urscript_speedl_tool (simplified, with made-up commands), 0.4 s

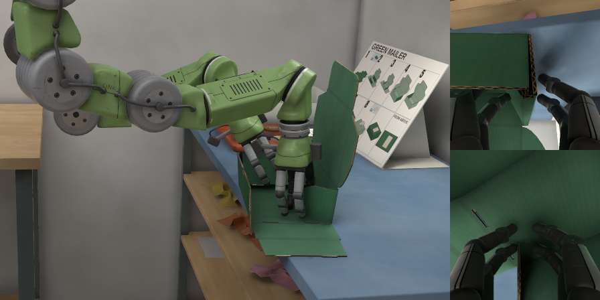R 169 511 1427, 9 100 1, 35 -4 93, 21, tips 18 -18 146, 18 19 146, -18 20 146, -18 -21 147. L 126 492 1614, 52 85 3, -7 1 100, 55, tips 19 27 147, 18 -44 147, -18 -31 147, -18 28 147. Base. Camera 531, 1 27 96, 100 -5 0

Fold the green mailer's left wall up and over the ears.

right: speedl(in_tool([0.000, 0.000, 0.000, 0.00, 0.00, 0.00]), a=5)
right: rq_move(204)
right: set_thumb([0.000, -0.003, 0.000])
right: set_index([0.000, 0.000, 0.000])
right: set_middle([0.000, 0.000, 0.000])
right: set_ring([0.000, 0.002, -0.001])
left: speedl(in_tool([0.000, 0.000, 0.000, 0.00, 0.00, 0.00]), a=5)
left: rq_move(160)
left: set_thumb([0.000, -0.015, 0.000])
left: set_index([0.000, 0.000, 0.000])
left: set_middle([0.000, -0.005, -0.001])
left: set_ring([0.000, -0.014, 0.000])
set_base([0.000, 0.000, 0.000])
